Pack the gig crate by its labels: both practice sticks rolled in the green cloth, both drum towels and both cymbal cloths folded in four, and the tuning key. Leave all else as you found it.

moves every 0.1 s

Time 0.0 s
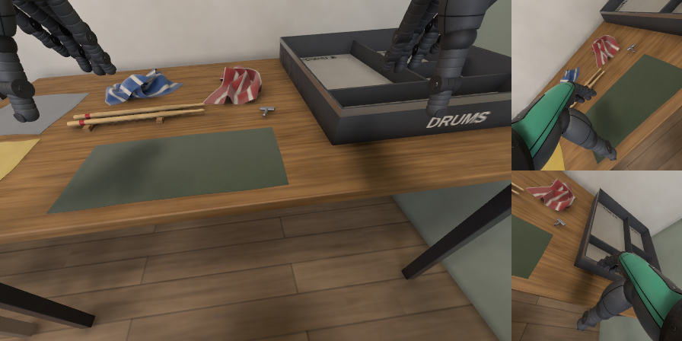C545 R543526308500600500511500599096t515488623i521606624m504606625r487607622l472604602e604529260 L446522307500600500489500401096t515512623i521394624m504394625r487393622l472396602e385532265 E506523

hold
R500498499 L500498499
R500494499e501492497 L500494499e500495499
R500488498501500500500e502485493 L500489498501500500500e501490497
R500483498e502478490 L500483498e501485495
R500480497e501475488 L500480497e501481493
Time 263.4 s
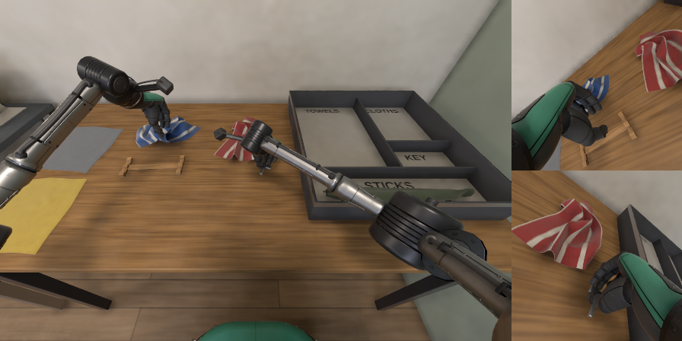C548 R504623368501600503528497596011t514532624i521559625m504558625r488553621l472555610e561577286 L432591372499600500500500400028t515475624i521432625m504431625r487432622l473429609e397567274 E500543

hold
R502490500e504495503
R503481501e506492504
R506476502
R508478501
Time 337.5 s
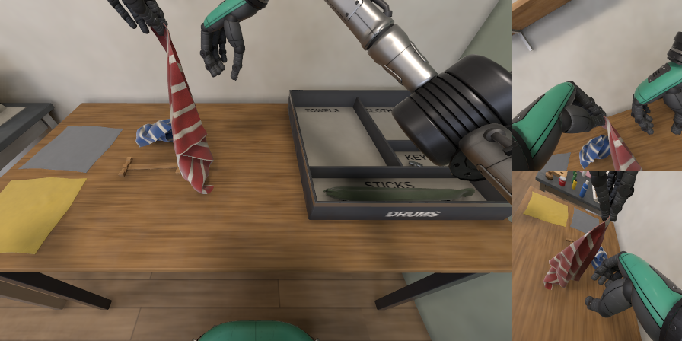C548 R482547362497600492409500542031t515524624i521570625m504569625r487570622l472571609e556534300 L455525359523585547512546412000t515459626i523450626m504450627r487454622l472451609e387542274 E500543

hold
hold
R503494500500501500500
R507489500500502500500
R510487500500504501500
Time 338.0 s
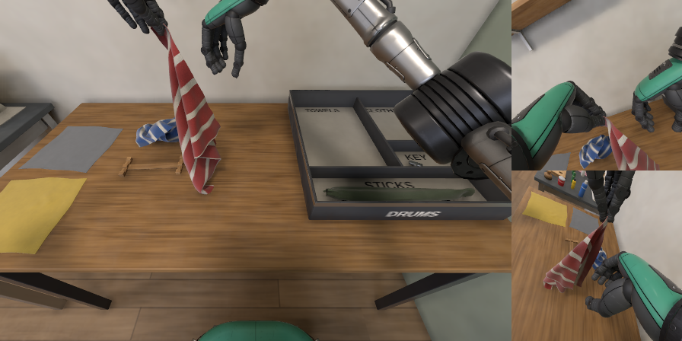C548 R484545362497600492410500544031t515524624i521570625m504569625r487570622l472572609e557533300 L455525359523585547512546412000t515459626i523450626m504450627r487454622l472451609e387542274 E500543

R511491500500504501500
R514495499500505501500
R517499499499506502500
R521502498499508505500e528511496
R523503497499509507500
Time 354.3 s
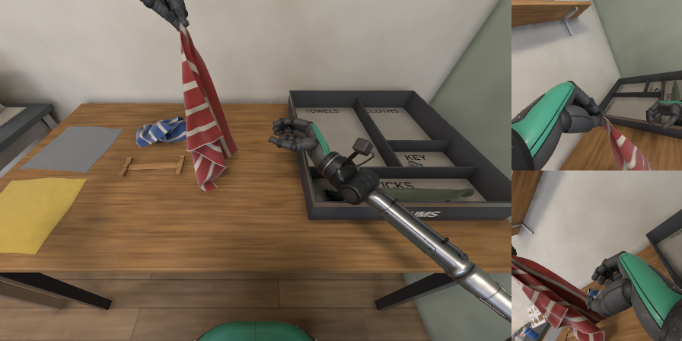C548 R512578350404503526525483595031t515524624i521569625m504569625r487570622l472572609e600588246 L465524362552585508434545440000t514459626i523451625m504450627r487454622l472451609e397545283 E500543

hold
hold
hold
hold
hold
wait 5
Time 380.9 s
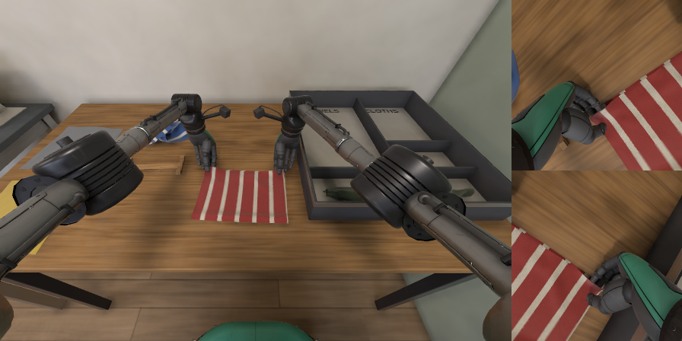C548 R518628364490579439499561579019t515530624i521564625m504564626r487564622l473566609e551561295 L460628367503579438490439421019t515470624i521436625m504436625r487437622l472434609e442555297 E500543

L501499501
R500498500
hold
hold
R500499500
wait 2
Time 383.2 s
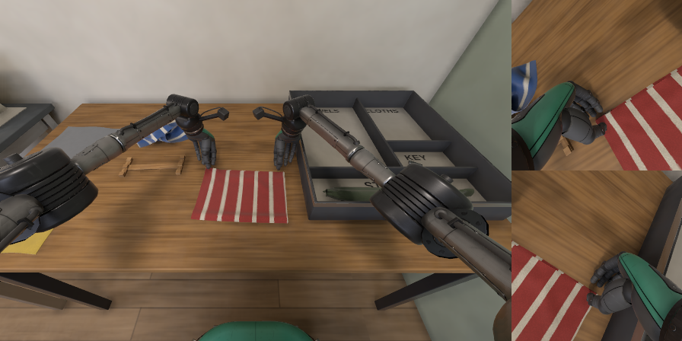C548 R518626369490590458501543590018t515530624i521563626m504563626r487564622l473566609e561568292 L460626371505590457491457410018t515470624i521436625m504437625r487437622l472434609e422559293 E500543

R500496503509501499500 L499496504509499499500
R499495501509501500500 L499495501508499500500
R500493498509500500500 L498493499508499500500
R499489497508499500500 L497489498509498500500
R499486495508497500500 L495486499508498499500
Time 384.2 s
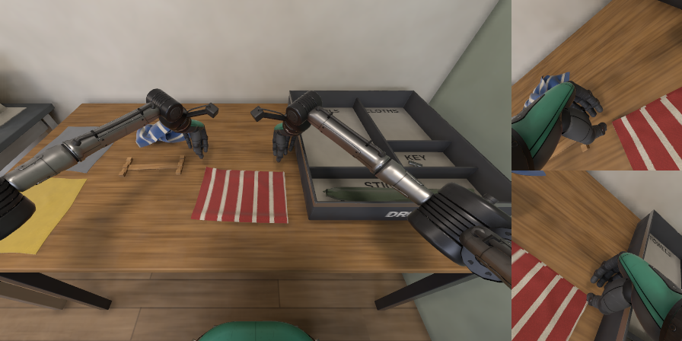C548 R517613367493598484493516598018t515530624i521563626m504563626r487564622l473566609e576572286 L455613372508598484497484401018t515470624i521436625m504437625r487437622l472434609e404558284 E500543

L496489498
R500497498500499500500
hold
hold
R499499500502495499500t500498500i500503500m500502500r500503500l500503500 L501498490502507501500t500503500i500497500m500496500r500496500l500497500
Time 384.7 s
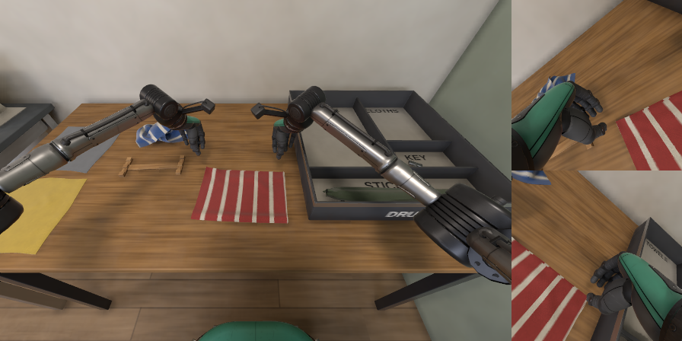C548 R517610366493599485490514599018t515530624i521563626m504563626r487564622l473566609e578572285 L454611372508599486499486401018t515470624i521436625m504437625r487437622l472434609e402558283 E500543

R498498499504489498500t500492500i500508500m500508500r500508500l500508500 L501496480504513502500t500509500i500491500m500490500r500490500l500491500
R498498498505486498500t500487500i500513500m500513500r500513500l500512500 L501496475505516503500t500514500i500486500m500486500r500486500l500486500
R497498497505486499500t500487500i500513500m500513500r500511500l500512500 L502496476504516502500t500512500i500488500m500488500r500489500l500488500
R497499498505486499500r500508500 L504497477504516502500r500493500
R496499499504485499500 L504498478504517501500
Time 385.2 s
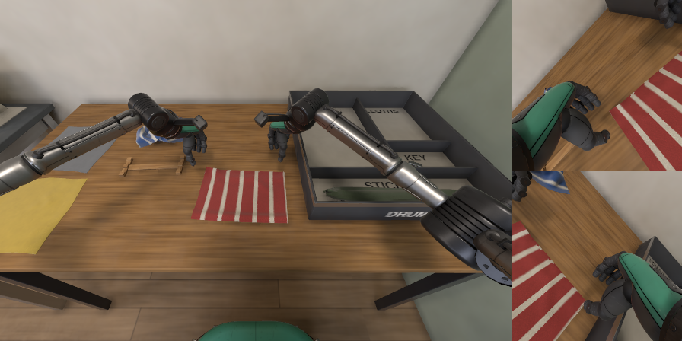C548 R516609366498600492470507595048t515516624i521579626m504579626r487578622l472581610e580572284 L455609361502600493475493404048t515484624i521421625m504421625r487421622l472419609e393557276 E500543

R495499499504485499500 L504498478504517501500
R495499499504486499500 L504499479503516501500
R495500498504486500500l500501500 L505499480503516500500
R495500498503486500500 L506499480502517500500
R495500498502485501500e503496501 L506499481502517499500
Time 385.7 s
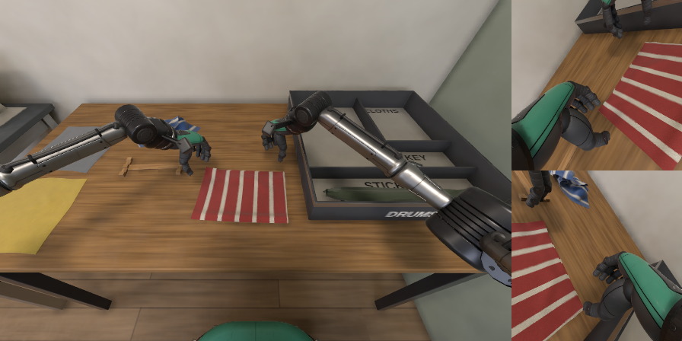C548 R513609366501600499447502585050t515514624i521579626m504579626r487580622l472582610e582571284 L457609351499600499448499415050t515485624i521421625m504420625r487420622l472418609e387556269 E500543

R494499498502485501500 L507500482501517499500
R494499499502485501500 L508500482501516499500
R493500499501486501500 L509500482501516499500
R491501499501485501500 L511501483501517499500
R489502498501485501500 L512503485500517499500
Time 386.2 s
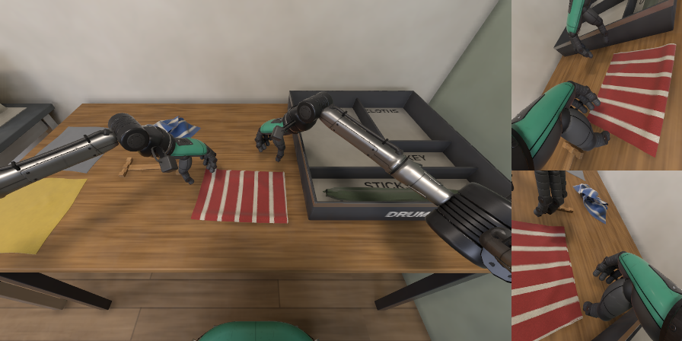C548 R510609365499600501427499568050t515514624i521579626m504579626r487580622l472582610e581570285 L461609342500600502425501433050t515485624i521421625m504420625r487420622l472418609e385556266 E500543

R489503498500485501500 L515504485500517499500
R489504499500486501500 L517504485500517499500
R487505499500485501500 L519504485500517500500
R486506499501485501500 L520505486500517500500
R485506498500485501500 L520506486500517499500
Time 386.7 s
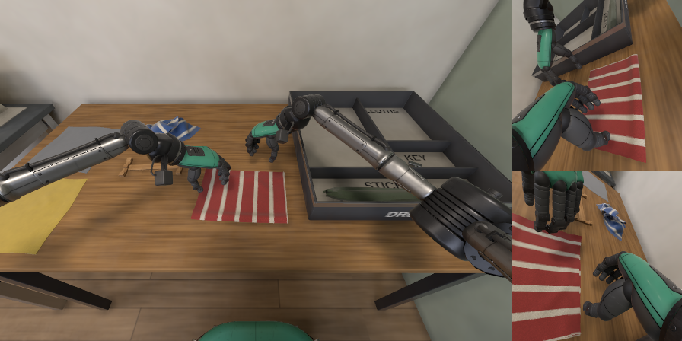C548 R503612365498600501412497546050t515514624i521579626m504579626r487580622l472582610e575570287 L470611335501600502409502458050t515485624i521421625m504420625r487420622l472418609e387558268 E500543

R486507498500485500500 L519508486500516499500
R485507498500485500500 L519508487500516499500
R485508498501485501500 L520509487500516499500e511505511
R484510498501485501500 L520511488500515499500
R483513498500485501500 L520514489500515500500
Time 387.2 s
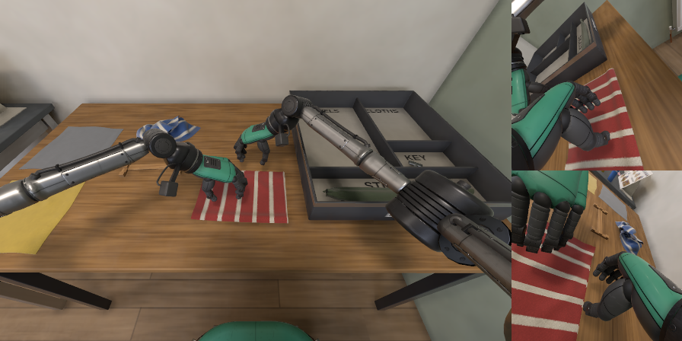C548 R496616364496600501402496522050t515514624i521579626m504579626r487580622l472582610e566569290 L480616328504600502401504485050t515485624i521421625m504420625r487420622l472418609e392561272 E500543

R481517498500486500500 L521518490500515500500
R481519498500487500500 L520519491500514499500
R488514498500491500500 L513514494500509499500
L505505498
hold
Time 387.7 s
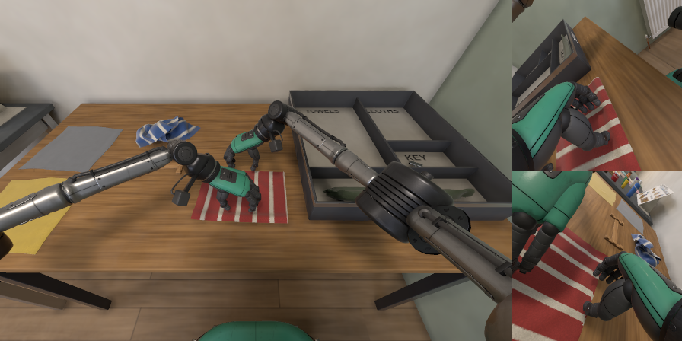C548 R489623363496600500400496504050t515514624i521579626m504579626r487580622l472582610e554567292 L488623325504600501400504504050t515485624i521421625m504420625r487420622l472418609e398566275 E500543

hold
hold
R500504500 L500504500
R500509500 L499509500
R500511500 L499511500
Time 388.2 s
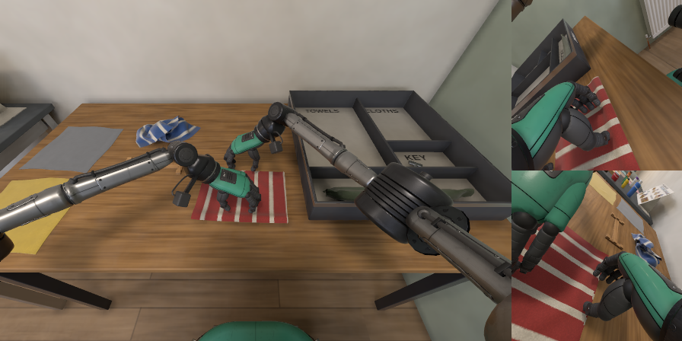C548 R489624363496600500400496504050t515514624i521579626m504579626r487580622l472582610e554567292 L487624325504600501400504504050t515485624i521421625m504420625r487420622l472418609e398566275 E500543

R500510500 L499509499
R500508500 L499508499
R500507500 L499508499
R500505500 L499507499
R500505499 L500505499
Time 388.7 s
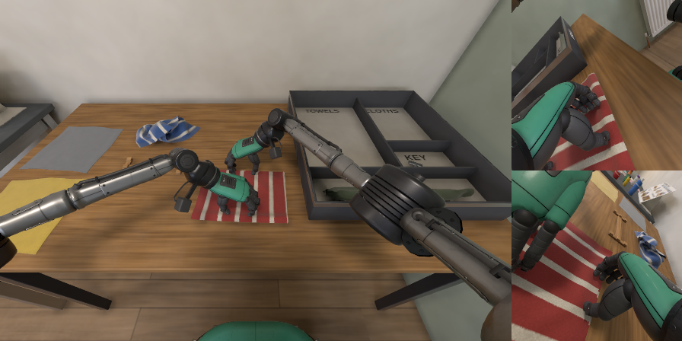C548 R489628363496600500400496504050t515514624i521579626m504579626r487580622l472582610e552568292 L487629325504600501400504504050t515485624i521421625m504420625r487420622l472418609e399568274 E500543

R500504499 L500504500
R501504499 L501504500
R500503500 L500504500
R500503500 L500503500
hold
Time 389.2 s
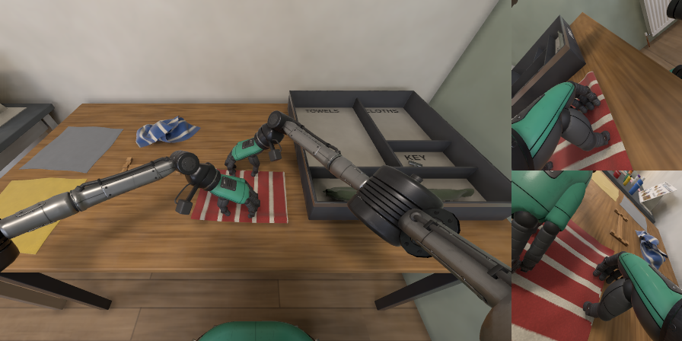C548 R489630363496600500400496504050t515514624i521579626m504579626r487580622l472582610e551568292 L487630325504600501400504504050t515485624i521421625m504420625r487420622l472418609e399569275 E500543

hold
Rt500503500i500497500m500496499r500497500l500499500 Lt500497500i500502500m500503500r500503500l500503500
Rt500508500i500491500m500491499r500491500l500493500 Lt500491500i500508500m500509500r500509500l500509500
Rt500512500i500488500m500487500r500488500l500490500 Lt500488500i500512500m500512500r500512500l500512500
Rt500512500i500492500m500493500r500495500l500490500 Lt501489500i500511500m500507500r500507500l500506500
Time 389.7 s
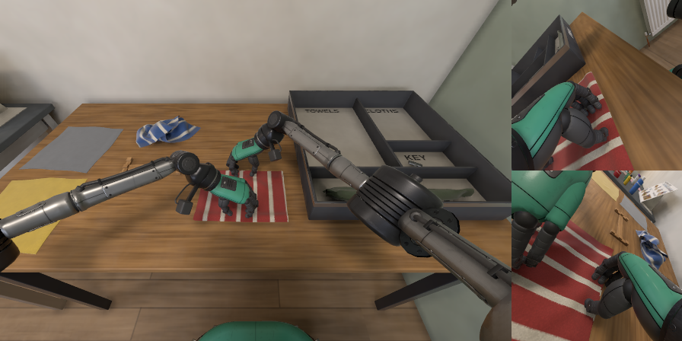C548 R489630363496600500400496504032t515521625i521569626m504569625r487570622l472574610e551568292 L487630325504600501400504504032t514477624i521431625m504431626r487430622l472429609e399568275 E500543

Rt500506500i500494500m500495500r500495500l500496500 Lt501497500i500504500m500506500r500506500l500505500
Rt500504500l500496500 Lt501497500i500503500
Rm500499500r500494500l500494500 Lt501500500i500499500m500501500r500504500l500504500
Rt501507498i500496499m500498499r500493500l500492500 Lt501495499i500503500m500501499r500505500l500506500
Rt501510497i500495498m500497499r500494500l500494500 Lt501492498i500504499m500502499
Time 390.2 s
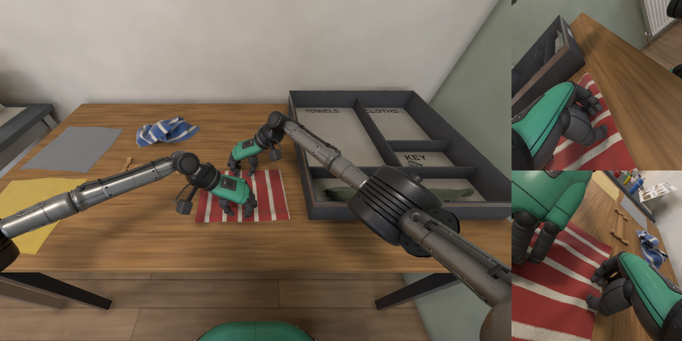C548 R489630363496600500400496504021t515528624i521563625m504565625r487562622l472564610e551568292 L487630325504600501400504504023t515473624i521435625m504435625r487437622l472435609e399569275 E500543

Rt501505499i500499499m500501500r500501500l500501500 Lt501496499i500501500m500499500r500499500l500500501
Rt500492501i500510501m500509501r500511500l500511500 Lt500507501i500491501m500491501r500490500l499489501
Rt500483502i500517502m500515501r501513500l499517500 Lt499516502i500484501m500486501r500484500l500487500
Rt500482501i500515500m500513500r500515500l500515499 Lt499517501i500486500m500488500r501489500l501488499
Rt500484501i500508500r500510500l501509499 Lt500515501r501491499l501491499
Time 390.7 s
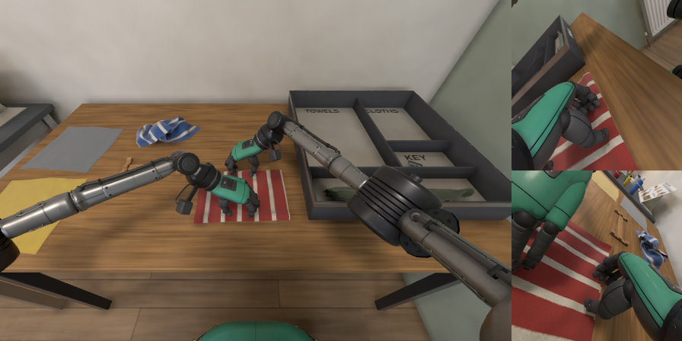C548 R489630363496600500400496504046t515518624i521578625m504579625r488577622l472581609e551568292 L487630325504600501400504504047t514483624i521421625m504421625r488423622l473422610e399569275 E500543

Rt500488500i500503500 Lt501511500
Rt500491500 Lt501508500r500497500
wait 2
Rt500498500
Rt500498500 Lt501502500
Rt500505500i500497500m500499500r500494500l500494500
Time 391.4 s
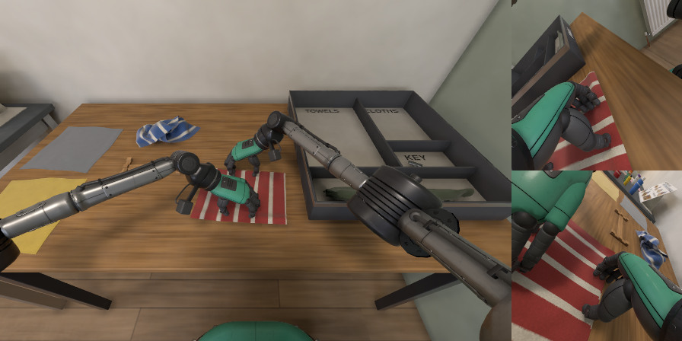C548 R489630363496600500400496504055t515510624i521580626m504580625r487580622l473582609e551568292 L487630325504600501400504504055t515490624i521420625m504420625r488419622l473418609e399569275 E500543

Rt500511500i500495500m500498500 Lt501501500
Lt501500500
R500502500500500500500t500501500i500503500m500501500r500505500l500504500 L500502500499500501500
R499502500500500499500t500497500 Lt501499500
R499503500t500495500l500504500 L500503500500500501500
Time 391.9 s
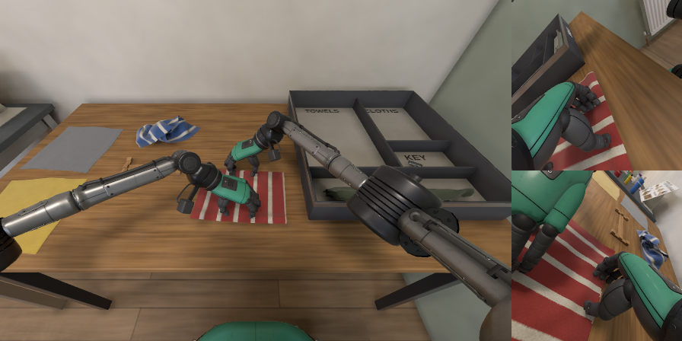C548 R489630363497600500400497504049t515515624i521580626m504580625r487580622l472581609e551568292 L487630325503600500400503504055t515489624i521420625m504420625r488419622l473418609e400568275 E500543

R500503500500500499500l500502500 L499503500500500501500t501498500
R501504500500500499500t500496500 L499504500
R501504501500500499500 L500504500499500501500t501498500
hold
Rt500496501 Lt502497501
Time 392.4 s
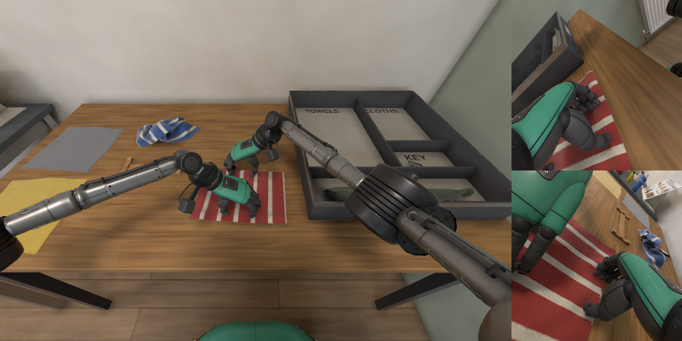C548 R488630363499600501400499504051t515514624i521580626m504580625r487581622l472583609e550567293 L487631325501600501400501504054t515489624i521419625m504420625r488419622l473418609e400568276 E500543

hold
L499504500500500500500m500499500
Rt500496500m500501501 Lt502496500
Rt500499500i500498500m500499501r500498500l500498500 Lt501497500i500502500m500501500r500502500l499501500
Rt500506500i500492500m500493500r500492500l500492500 Lt500493500i500508500m500507500r500507500l499507500
Rt500511500i500488500m500488500r500488500l500488500 Lt500488500i500512500m500512500r500512500l500512500
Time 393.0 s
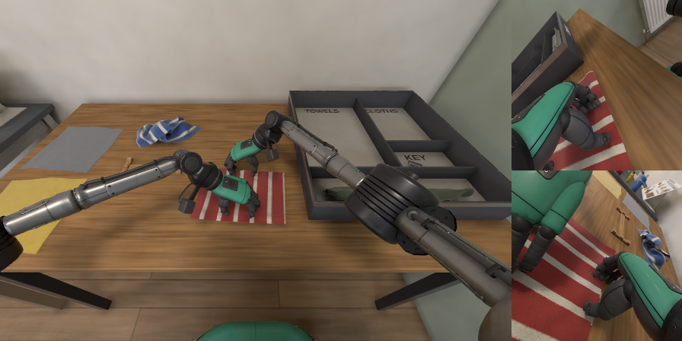C548 R489630363499600501400499504046t515515625i521575626m504576625r487575622l472577609e550567293 L487631325501600501400501504048t515486625i521424625m504424625r488424622l472423609e400568276 E500543

R502504500t500512500i500492500m500488500r500492500l500490500 Li500512500m500512500r500511500l500511500
Rt500511500i500494500m500495500r500494499 Lt501488500i500505500m500505500r500506500l500505500
Rt500501500i500498500l500497500 L499504500t501495500i500504500m500503500r500503500l500502500
Rt500506498i500494499m500497499r500492500l500493500 Lt501494499
Rt501511497i500492498m500495499r500493500l500493500 L499503500r500505500l500505500
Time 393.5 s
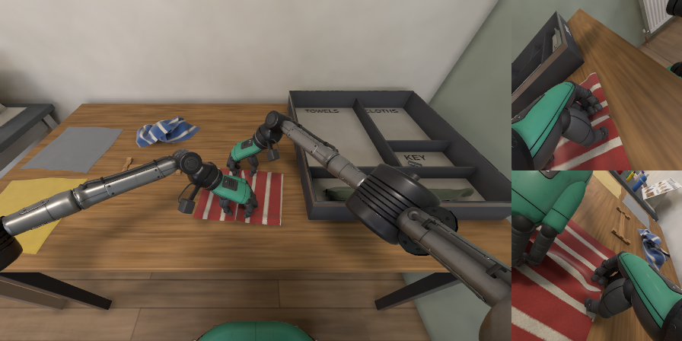C548 R489630363499600501400499504030t515521624i521565625m504567625r487564622l472565609e550568293 L487631325501600501400501504028t514476624i521433625m504433625r488433622l472431609e400568276 E500543

Rt501513497i500492498m500495499 Lt502491498i500504499m500502499r500505500l500506500
Lt502489497i500506498m500503499r500504500
Rt500507499r500499500l500499500 Lt501491498i500505499r500502500
Rm500497500r500498500
R501502500i500499500l500498500 Li500502500m500501500r500501500l500501500
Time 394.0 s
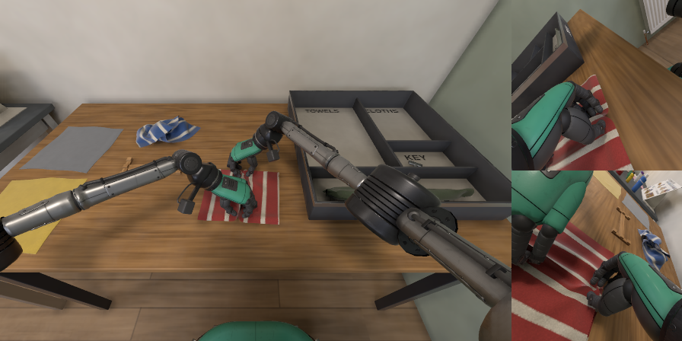C548 R489631363498600501400498504014t517532622i521559624m504563624r487559621l472561609e550568292 L487631325502600501400502504013t515465622i521438624m504436624r488439622l473437609e400568275 E500543

Rt499501500r500498500 Lm500501500r500502500l500502500
Rt499499501i500500501r500498500l500498500 Lt500502501i500501500m500501501
Rt499498501 Lt500503502i500500501r500502500
R501502500t499497501i500501501l500499500 Lt500500501i500501500m500501500l500501500
R501500500r500498500l500498500 Lt501494499i500504500m500503500r500502500l500502500
R500498500m500498501 L499502500t501494498i500505499r500502500l500502500
R500496500500500499500 Lt501494498m500503499r500502500l500502500
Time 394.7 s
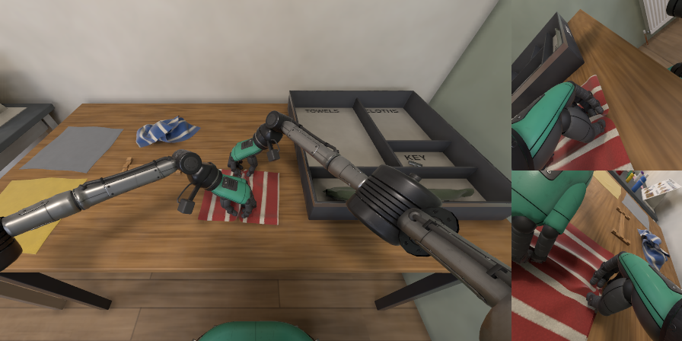C548 R489630363498600500400498504016t516530624i521560625m504562625r487556621l472558609e551568292 L487631325502600501400502504009t515464623i521440625m504439625r488442622l473440609e400568275 E500543

R499495500 Li500504499m500503500r500502500l500502500
R499494501i500499500r500499500l501499500
R499494501m500499499
R500494501 L498501500t500496499i499503499r500501500l500501500
R500495500500500499500t499498501i500507500m500505500r500512500l500510500
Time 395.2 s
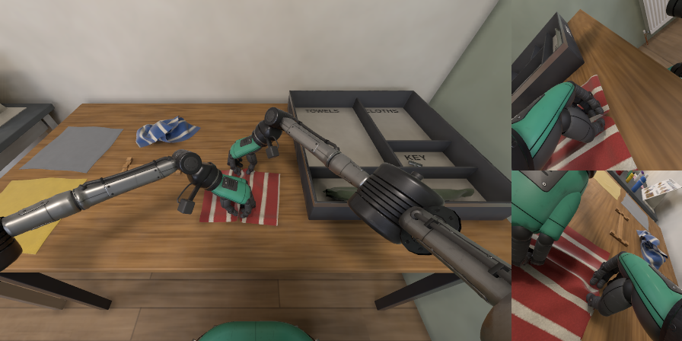C548 R488628363499600501400499504016t516529624i521559625m504561625r487555621l473557609e551567292 L487631325502600501400502504005t515462622i521442624m504442625r488444622l473442609e400568275 E500543

Lm500501499l500501500
Rl500509500 Li500504499
Rm500502500l500504500 Lr500501500
hold
Ri500501500r500501500l500502500 Lt501495499m500501500
Rt500494500i500507500m500506500r500506500l500507500 L500499500t502489497i500507498m501503500
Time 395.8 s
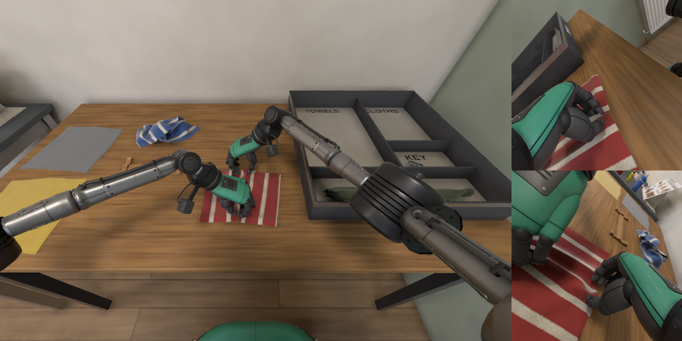C548 R489627363500600501400500504025t515527625i521566625m504567625r487567621l473569609e551567292 L487631325502600501400502504004t515461622i521442624m504442624r488445622l473443609e400568275 E500543

R499499500t500489500i500512500m500512500r500512500l500512500 L500498500t502486495i500509497m501504499l500501500
Rt500489500i500511500m500511500r500511500l500510500 L500497500t502486495i500510497m500505499r500501500
R499498500l500506500 L499496500r500502500l500502500
R499498500 L499496501t502486495
R499498500500500499500 L500496501t502485494i499511496m500505498r500502500l500502500
